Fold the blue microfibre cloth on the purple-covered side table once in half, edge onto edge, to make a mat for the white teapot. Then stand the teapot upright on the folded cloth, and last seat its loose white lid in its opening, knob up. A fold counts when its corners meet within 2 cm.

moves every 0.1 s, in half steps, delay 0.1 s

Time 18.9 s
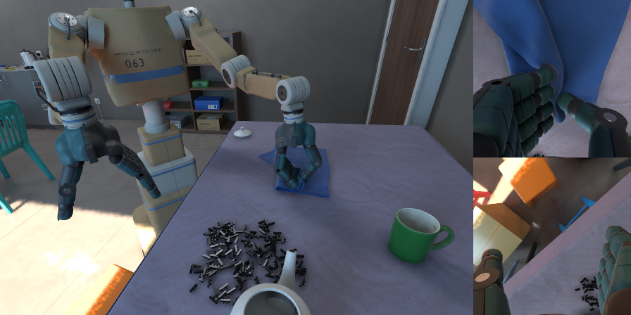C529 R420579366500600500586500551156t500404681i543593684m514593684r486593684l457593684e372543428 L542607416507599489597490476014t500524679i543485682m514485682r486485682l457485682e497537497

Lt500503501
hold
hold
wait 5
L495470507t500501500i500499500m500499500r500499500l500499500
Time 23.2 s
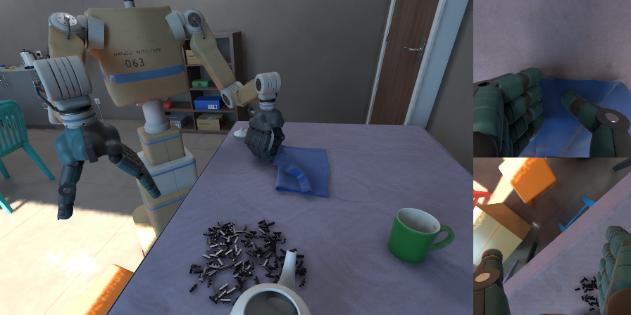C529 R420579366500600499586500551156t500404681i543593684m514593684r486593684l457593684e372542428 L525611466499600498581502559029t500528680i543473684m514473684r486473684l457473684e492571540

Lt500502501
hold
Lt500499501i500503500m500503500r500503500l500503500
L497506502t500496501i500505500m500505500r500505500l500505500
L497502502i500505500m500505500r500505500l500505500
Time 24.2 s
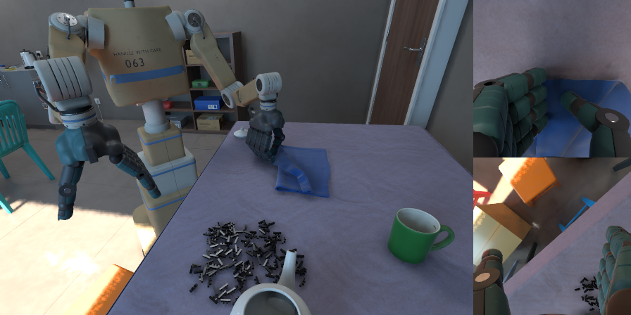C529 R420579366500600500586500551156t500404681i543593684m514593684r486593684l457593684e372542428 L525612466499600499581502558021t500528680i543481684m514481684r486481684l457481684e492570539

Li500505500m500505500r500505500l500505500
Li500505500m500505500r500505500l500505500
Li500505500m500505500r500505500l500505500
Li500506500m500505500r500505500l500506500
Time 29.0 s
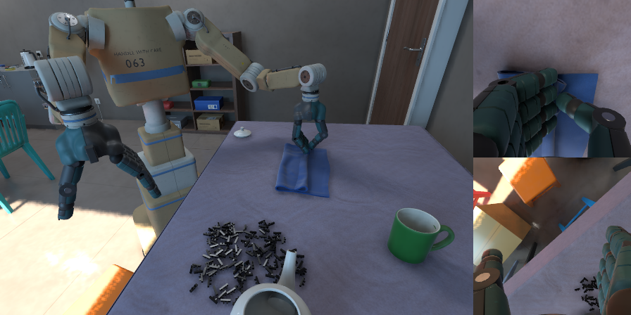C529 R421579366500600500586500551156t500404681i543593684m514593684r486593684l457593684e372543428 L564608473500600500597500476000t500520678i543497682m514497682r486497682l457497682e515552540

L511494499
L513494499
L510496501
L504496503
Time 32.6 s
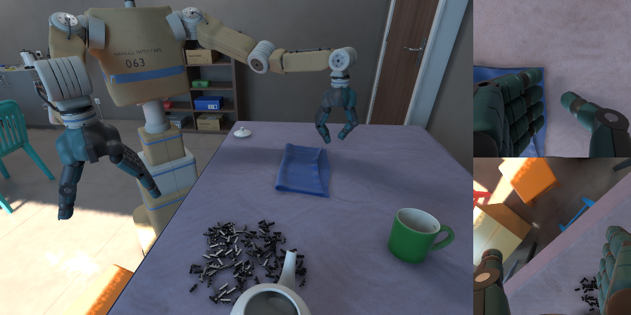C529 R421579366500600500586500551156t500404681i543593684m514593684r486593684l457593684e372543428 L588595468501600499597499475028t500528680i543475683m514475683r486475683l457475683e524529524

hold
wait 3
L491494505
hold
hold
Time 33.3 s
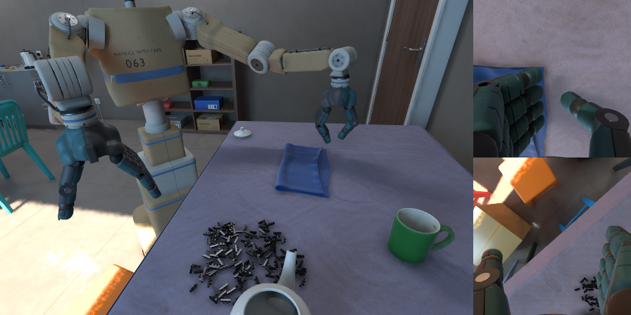C529 R421579366500600500586500551156t500404681i543593684m514593684r486593684l457593684e372543428 L588595468501600499597499475028t500528680i543475683m514475683r486475683l457475683e524529524

hold
L473500481t500503500i500497500m500497500r500497500l500497500
L451504458
L436508444501500497500t500503500
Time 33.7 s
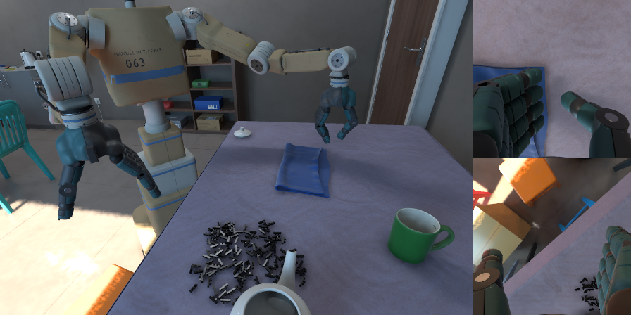C529 R421579366500600500586500551156t500404681i543593684m514593684r486593684l457593684e372543428 L586596466501600499597499476028t500528680i543474683m514474683r486474683l457474683e523530524

L434508443
L435510445
L442508450
L448506456
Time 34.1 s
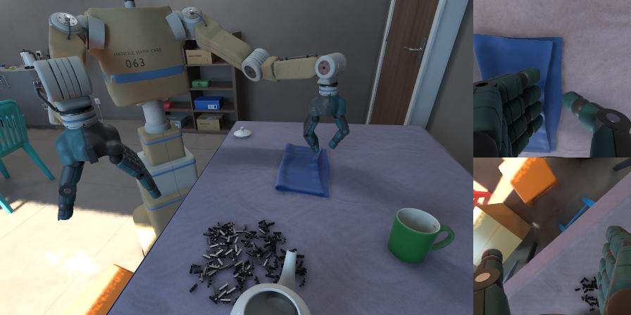C529 R421579366500600500586500551156t500404681i543593684m514593684r486593684l457593684e372543428 L573599454502600499597498476033t500531681i543472683m514472683r486472683l457472683e517536518

L452506460
L458504466
L465500471
L478498485
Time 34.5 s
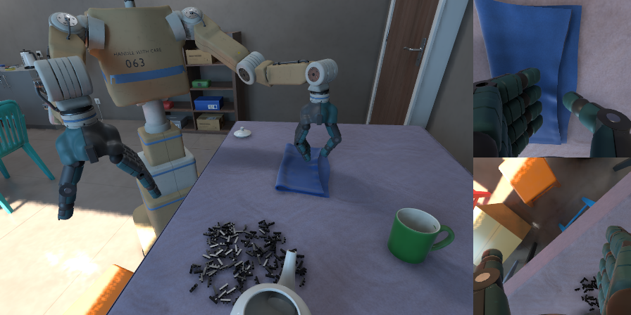C529 R421579366500600500586500551156t500404681i543593684m514593684r486593684l457593684e372543428 L564601444502600499597498476034t500531681i543472683m514472683r486472683l457472683e512537512

hold
L496496505500500500500
hold
L497498504
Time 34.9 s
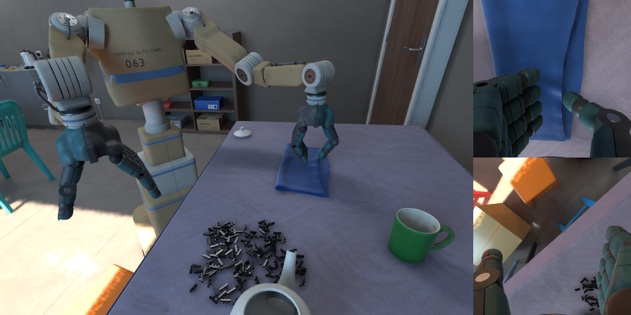C529 R421579366500600500586500551156t500404681i543593684m514593684r486593684l457593684e372543428 L561601442502600500597498476034t500531681i543472683m514472683r486472683l457472683e510537510

L499512503
L503526501
L503530501
L499524503
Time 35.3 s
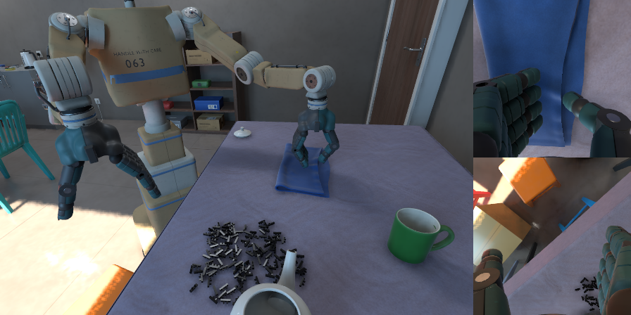C529 R420579366500600500586500551156t500404681i543593684m514593684r486593684l457593684e372543428 L562606442502600500597498476034t500531681i543472683m514472683r486472683l457472683e510536509

L496518505
L497514506
L496504505
L494498506
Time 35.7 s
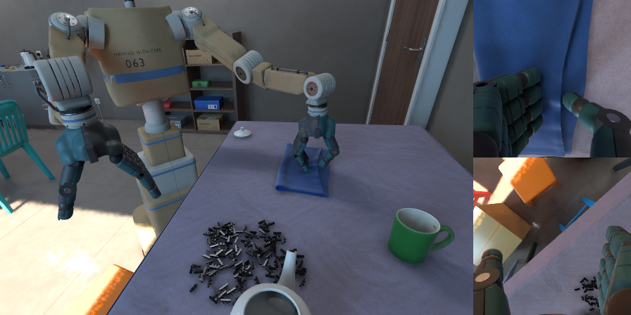C529 R421579366500600500586500551156t500404681i543593684m514593684r486593684l457593684e372543428 L563611442502600500597498475034t500531681i543472683m514472683r486472683l457472683e509535508

hold
hold
L494498506t500497500i500502500m500502500r500502500l500502500
L490500506t500495500i500504500m500504500r500504500l500504500
L488500507
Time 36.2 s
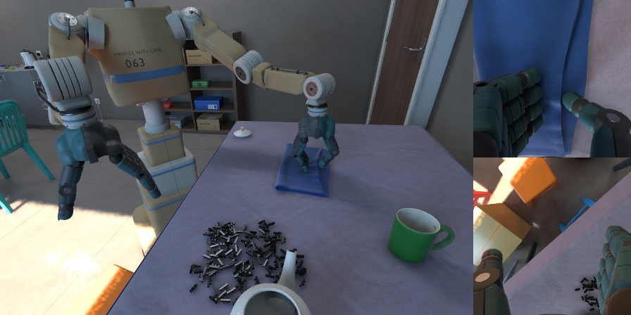C529 R420579366500600500586500551156t500404681i543593684m514593684r486593684l457593684e372543428 L563611442502600500597498475032t500530681i543472683m514472683r486472683l457472683e509536508

L488500507t500495500i500504500m500504500r500504500l500504500
L490498506t500495499i500504500m500504500r500504500l500504500
L490498506t500495500i500504501m500504501r500504501l500504501
L490500506t500495500i500504501m500504501r500504501l500504501
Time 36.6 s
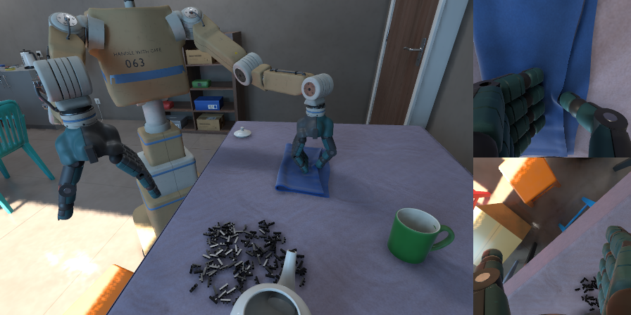C529 R420579366500600500586500551156t500404681i543593684m514593684r486593684l457593684e372543428 L561611442502600500597498475023t500526680i543477683m514477683r486477683l457477683e509537509

L490500506t500495500i500504500m500504500r500504500l500504500
L490500506t500495500i500505500m500505500r500505500l500505500
L490500506t500495500i500505500m500505500r500505500l500505500
L490500506t500495500i500505500m500505500r500505500l500505500
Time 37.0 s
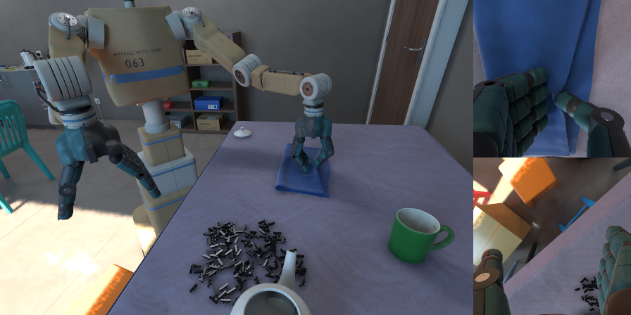C529 R420579366500600500586500551156t500404681i543593684m514593684r486593684l457593684e372543428 L560611442502600500597498475014t500521680i543482683m514482683r486482683l457482683e509539510

L491500505t500495500i500505500m500505500r500505500l500505500
Lt500495500i500505500m500505500r500505500l500505500
L496500505t500495500i500505500m500505500r500505500l500505500
Lt500495500i500505500m500505500r500505500l500505500
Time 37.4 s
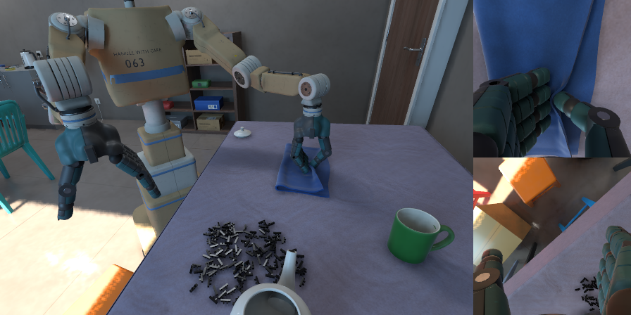C529 R420579366500600500586500551156t500404681i543593684m514593684r486593684l457593684e372543428 L559611442502600500597498476002t500516680i543488684m514488684r486488684l457488684e508540510

Lt500495500i500505500m500505500r500505500l500505500
Lt500494500i500506500m500506500r500506500l500506500
Lt500499499i500506499m500506499r500501499l500506499
Lt500493497i500504498m500504498r500504498l500504498
L504494503499500498500t500485493i500507497m500507497r500507497l500507497
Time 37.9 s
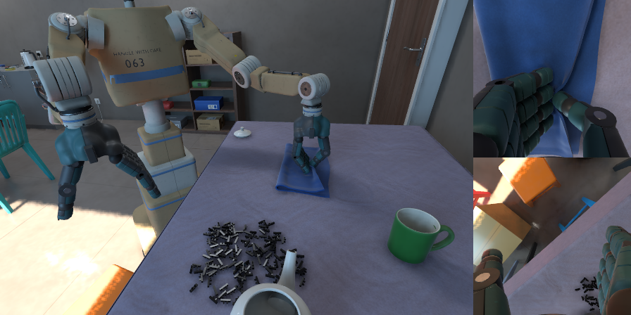C529 R420579366500600500586500551156t500404681i543593684m514593684r486593684l457593684e372543428 L559610442502600500597498476000t500515682i543491685m514491685r486491685l457491685e508540510

L512488500t500477490i500510496m500510496r500510496l500510496
L518484499496500497500t500476489i500510496m500510496r500510496l500510496
L518480499
L517482502498498497500t500478489
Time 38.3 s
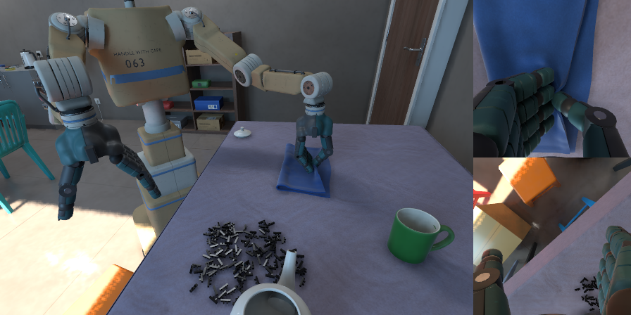C529 R421579366500600500586500551156t500404681i543593684m514593684r486593684l457593684e372543428 L562609442503600499597497475000t500513681i543493684m514493684r486493684l457493684e509538510

L516486500497500495500
L510492501
hold
hold
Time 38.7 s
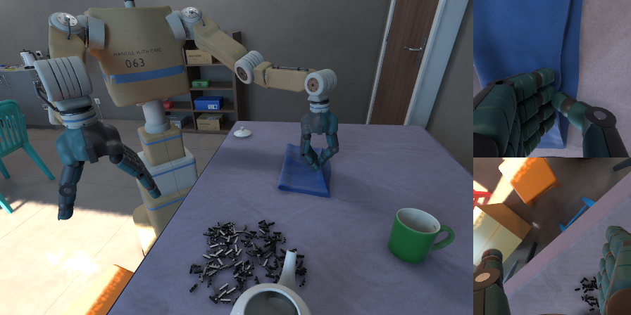C529 R421579366500600500586500551156t500404681i543593684m514593684r486593684l457593684e372543428 L566608441505600497597495475000t500513681i543493684m514493684r486493684l457493684e510535509

hold
hold
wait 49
L494494506
hold
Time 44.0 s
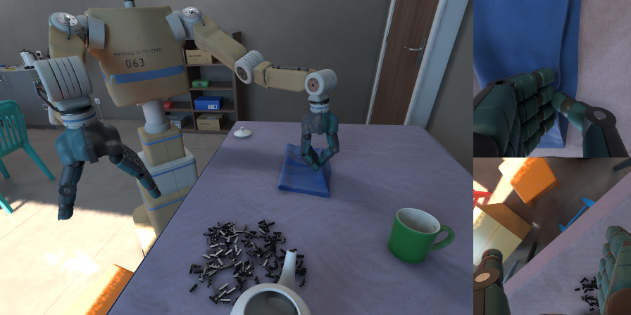C529 R421579366500600500586500551156t500404681i543593684m514593684r486593684l457593684e372543428 L566608441505600497597494475000t500512680i543493684m514493684r486493684l457493684e510535509

hold
hold
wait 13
L497494504500506500500
L502494503500512500500
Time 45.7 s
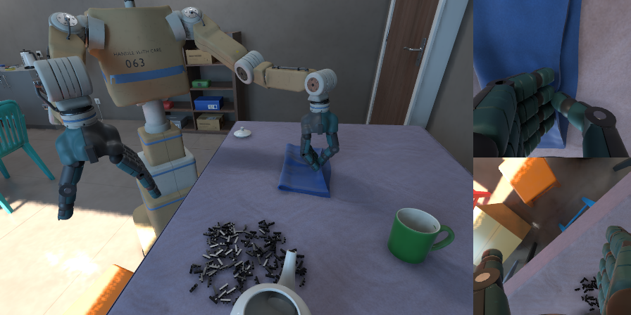C529 R421579366500600500586500551156t500404681i543593684m514593684r486593684l457593684e372543428 L566608441505600497597494475000t500512680i543493684m514493684r486493684l457493684e510536509

L504494503500514500500
L502494503500514500500
L500492504499512498500
L501492506499512498500
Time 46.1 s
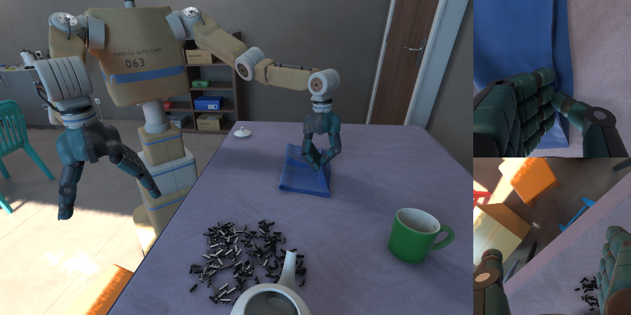C529 R421579366500600500586500551156t500404681i543593684m514593684r486593684l457593684e372543428 L568608441504600497594495465000t500512680i543493684m514493684r486493684l457493684e511532507

hold
hold
hold
hold
L494496506t500480490i500508496m500508496r500508496l500508496
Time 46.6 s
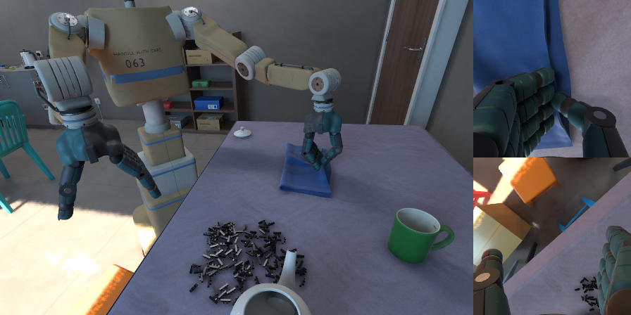C529 R421579366500600500586500551156t500404681i543593684m514593684r486593684l457593684e372543428 L569607441505600497592494461000t500512680i543493684m514493684r486493684l457493684e511531507

L496498505t500492495i500500498m500500498r500500498l500500498
L496498505t500509499i500488499m500490499r500490499l500488499
L497496506t500514500i500486499m500481501r500481501l500486499
L495498507500500500500t500522501i500487500m500485500r500485500l500487500
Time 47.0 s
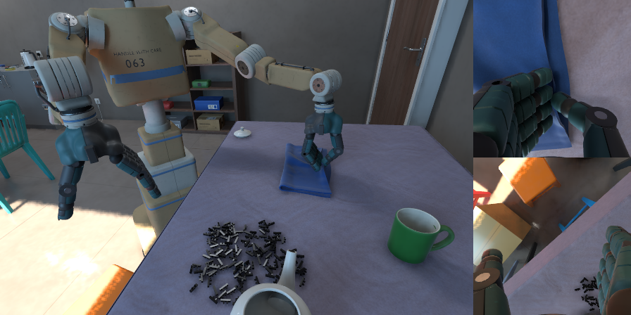C529 R421579366500600500586500551156t500404681i543593684m514593684r486593684l457593684e372543428 L569608440504600497592495461000t500513679i543487683m514487683r486487683l457487683e511530506

L495496507t500518501i500487500m500486500r500486500l500487500
Lt500511501m500492500r500492500
L491492509500500500500
Lt500501500
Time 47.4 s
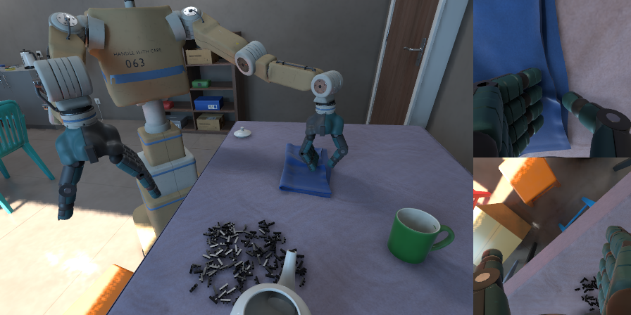C529 R421579366500600500586500551156t500404681i543593684m514593684r486593684l457593684e372543428 L570609440504600497592495461033t500531680i543473683m514472683r486472683l457473683e511527504

hold
hold
L492474514
L493456520
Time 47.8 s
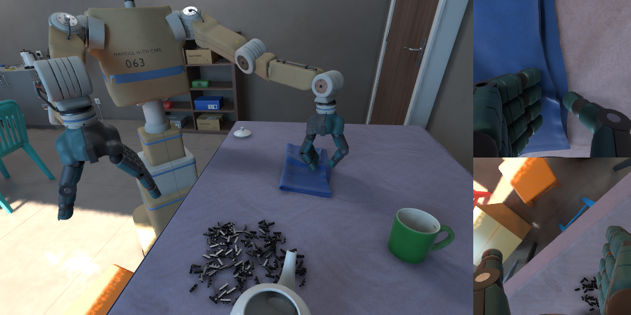C529 R421579366500600500586500551156t500404681i543593684m514593684r486593684l457593684e372543428 L570607440504600497592495461034t500531680i543471683m514471683r486471683l457471683e512527504

L498458542500496500500
L504472564500490500500
L508486576501488502500
L510494575502488503500
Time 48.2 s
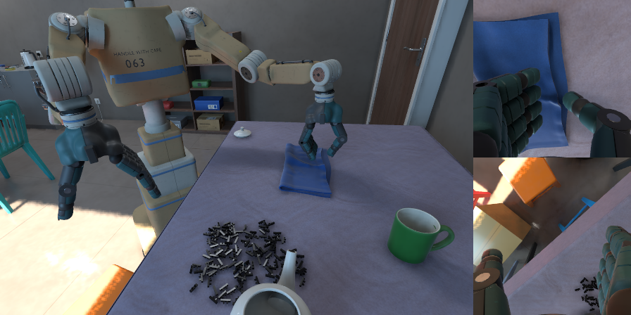C529 R420579366500600500586500551156t500404681i543593684m514593684r486593684l457593684e372543428 L572601451505600497594495466034t500531680i543471683m514471683r486471683l457471683e515538518

L509498566502488503500
L507498558502490503500
L506496552502492503500
L505496545503492501500
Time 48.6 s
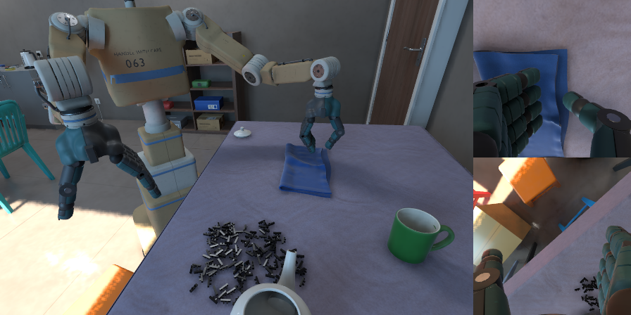C529 R421579366500600500586500551156t500404681i543593684m514593684r486593684l457593684e372543428 L574602462503600499596497473034t500531680i543471683m514471683r486471683l457471683e518542527

L502496529
L499496510
L497496502
hold
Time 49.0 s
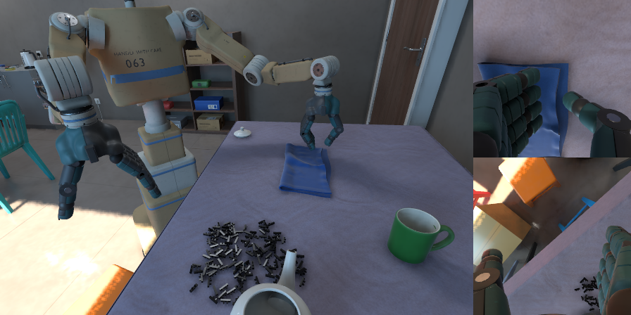C529 R421579366500600500586500551156t500404681i543593684m514593684r486593684l457593684e372543428 L575602467503600499597497476034t500531680i543471683m514471683r486471683l457471683e519543531

hold
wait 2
L498496501
hold
hold
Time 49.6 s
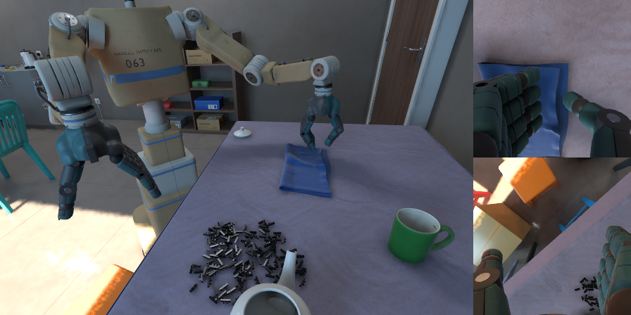C529 R421579366500600500586500551156t500404681i543593684m514593684r486593684l457593684e372543428 L575602467503600500597497475034t500531680i543471683m514471683r486471683l457471683e519543531

L497512506
L494526510
L494530510
L496524505
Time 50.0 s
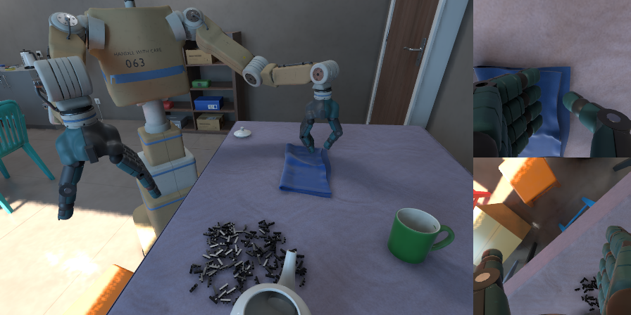C529 R421579366500600500586500551156t500404681i543593684m514593684r486593684l457593684e372543428 L575606468503600500597497475034t500531680i543471683m514471683r486471683l457471683e518544532

L497520502
L497514502
L497504502
hold
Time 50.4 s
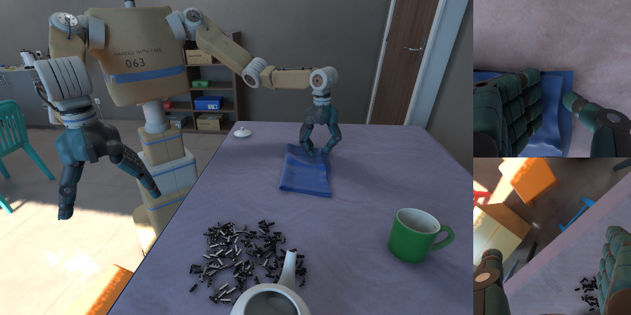C529 R421579366500600500586500551156t500404681i543593684m514593684r486593684l457593684e372543428 L575611468503600500597497475034t500531680i543471683m514471683r486471683l457471683e517545531

hold
L495500503499500503500t500497500i500502500m500502500r500502500l500502500
L492500502500500504500t500495500i500504500m500504500r500504500l500504500
L490500503i500504500m500504500r500504500l500504500
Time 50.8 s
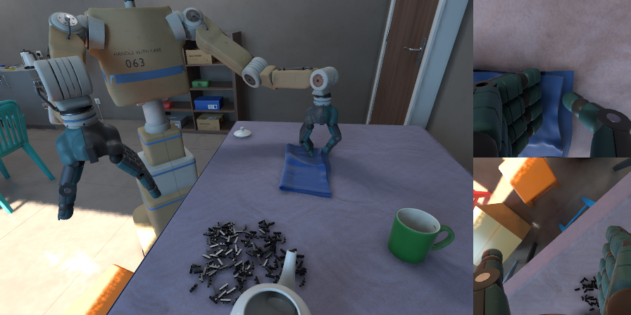C529 R421579366500600500586500551156t500404681i543593684m514593684r486593684l457593684e372543428 L575611468501600500597499475031t500530680i543473683m514473683r486473683l457473683e518545531

L490500503t500495500i500504500m500504500r500504500l500504500
L490500503t500495500i500504500m500504500r500504500l500504500
L490498503t500495500i500504501m500504501r500504501l500504501
L490498503t500495500i500504501m500504501r500504501l500504501
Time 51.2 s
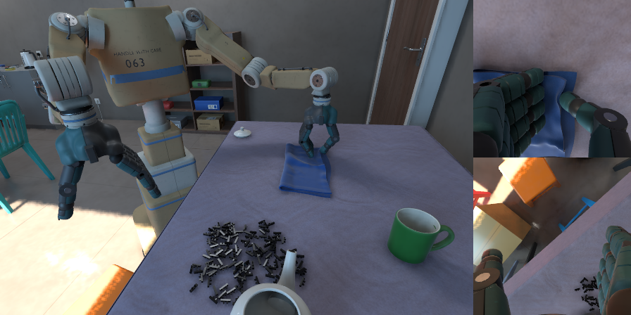C529 R421579366500600500586500551156t500404681i543593684m514593684r486593684l457593684e372543428 L574611469501600500597499475022t500525680i543477683m514477683r486477683l457477683e517545531

L490500503t500495500i500504500m500504500r500504500l500504500
L489500504t500495500i500505500m500505500r500505500l500505500
L489500504t500495500i500505500m500505500r500505500l500505500
L490500503t500495500i500505500m500505500r500505500l500505500
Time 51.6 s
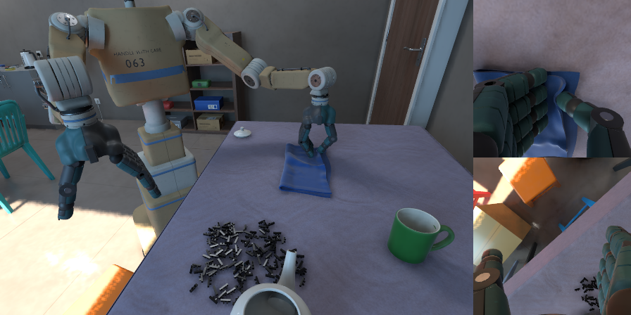C529 R421579366500600500586500551156t500404681i543593684m514593684r486593684l457593684e372543428 L572611469501600500597499475012t500521680i543483683m514483683r486483683l457483683e517547533

L492500502t500495500i500505500m500505500r500505500l500505500
Lt500495500i500505500m500505500r500505500l500505500
Lt500495500i500505500m500505500r500505500l500505500
L497500502t500495500i500505500m500505500r500505500l500505500
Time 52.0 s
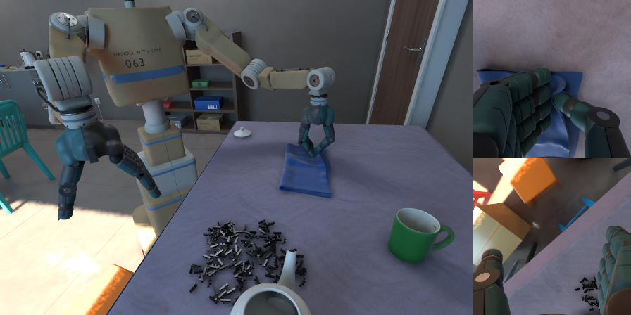C529 R421579366500600500586500551156t500404681i543593684m514593684r486593684l457593684e372543428 L571611469501600500597499475002t500516681i543488684m514488684r486488684l457488684e517547533

Lt500495500i500505500m500505500r500505500l500505500
Lt500494500i500505500m500505500r500505500l500505500
Lt500499500i500506500m500506500r500506500l500506500
Lt500497498i500502499m500502499r500502499l500502499
Lt500492497i500504498m500504498r500504498l500504498
L502494503t500484493i500507497m500507497r500507497l500507497
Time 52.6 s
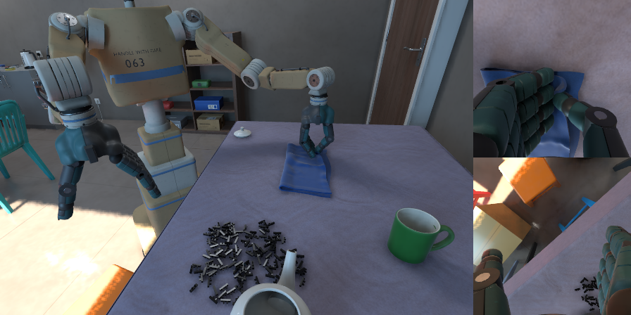C529 R420579366500600500586500551156t500404681i543593684m514593684r486593684l457593684e372542428 L571611469500600500597499475000t500515681i543492684m514492684r486492684l457492684e517547533

L506486503t500477490i500510496m500510496r500510496l500510496
L513484502t500477489i500510496m500510496r500510496l500510496
L519486501
L519488501
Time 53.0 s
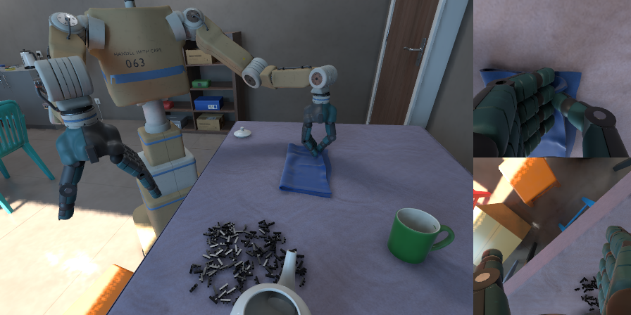C529 R421579366500600500586500551156t500404681i543593684m514593684r486593684l457593684e372543428 L574609469500600500597500475000t500513681i543493684m514493684r486493684l457493684e518546533

L517488502
L511490503
L504494503500498500500
hold
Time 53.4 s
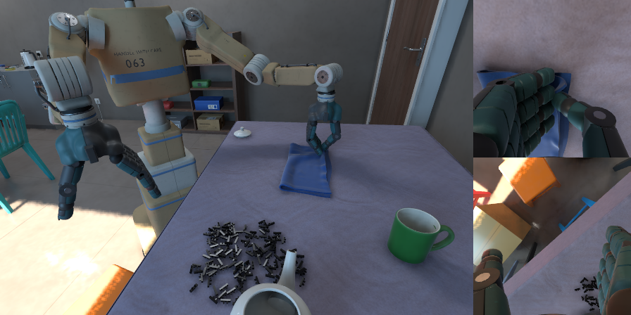C529 R421579366500600500586500551156t500404681i543593684m514593684r486593684l457593684e372543428 L577608469500600500597500475000t500513681i543493684m514493684r486493684l457493684e519542530

hold
hold
Lt500481491i500506497m500507497r500506497l500506497
Lt500496496i500495499m500495499r500495499l500495499
L497498502t500513499i500484500m500488500r500488500l500484500
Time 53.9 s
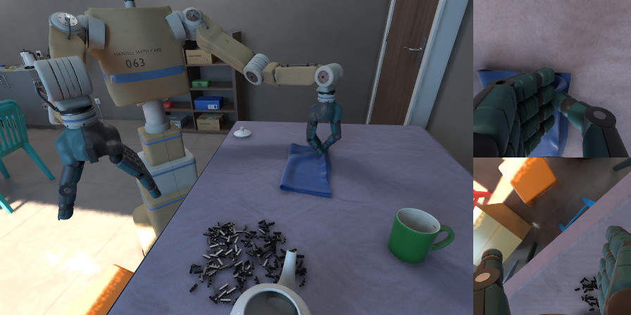C529 R421579366500600500586500551156t500404681i543593684m514593684r486593684l457593684e372543428 L578608469500600500597500476000t500513681i543493684m514493684r486493684l457493684e519542530

Lt500517500i500487499m500481500r500481500l500487499
L497498502t500521501i500487500m500480500r500481500l500487500
Lt500514501i500489500m500488500r500488500l500489500
L497488502t500508500m500493500r500493500
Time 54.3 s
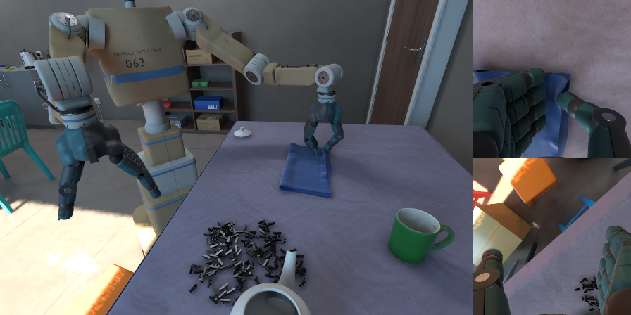C529 R421579366500600500586500551156t500404681i543593684m514593684r486593684l457593684e372543428 L578609469500600500597500476028t500528681i543474683m514474683r486474683l457474683e519542530

L498476501t500503500m500497500r500497500
L498466501
L497462502
L493460499
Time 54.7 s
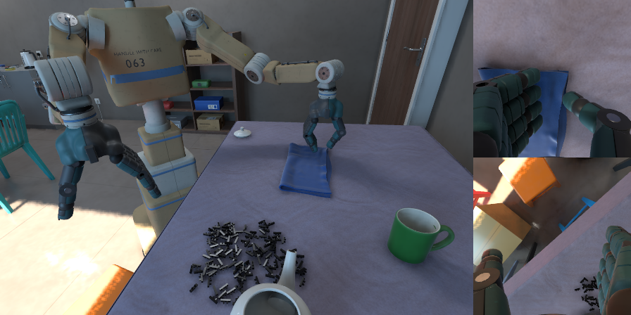C529 R421579366500600500586500551156t500404681i543593684m514593684r486593684l457593684e372543428 L578604469500600500597500476034t500531681i543472684m514472684r486472684l457472684e520541530

L492462498
L494474497
L496488500
hold
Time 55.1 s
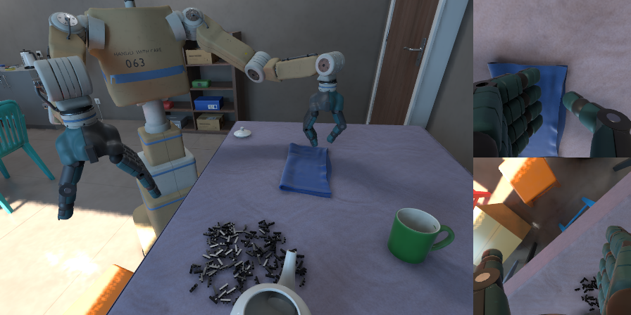C529 R421579366500600500586500551156t500404681i543593684m514593684r486593684l457593684e372543428 L577598468500600500597500476034t500531681i543472684m514472684r486472684l457472684e521540530

hold
R508498493495518496500 L505484502498498497500t500502500i500498500m500498500r500498500l500498500
R518498483491536491500 L514470501494496494500
R525498479490548490500 L521460500493494492500
R527496475489554488500 L521458500491494491500
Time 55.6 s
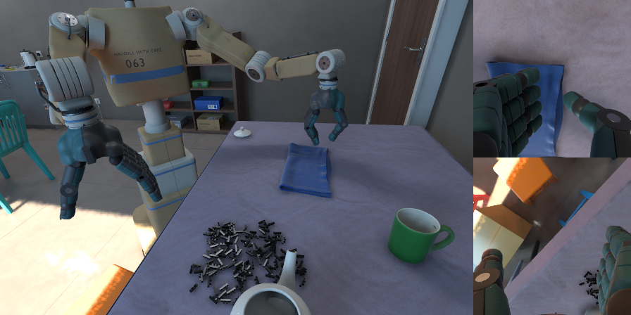C529 R423579364503600496592499540156t500404681i543593684m514593684r486593684l457593684e373543428 L579596468502600498597497477036t500532681i543470684m514470684r486470684l457470684e522539531

R531496473488556486500 L522456499491494491500
R531496473487556485500 L525456500492492491500
R531496473487554482500 L524458498491492491500
R529496474489554481500 L525458500491492491500
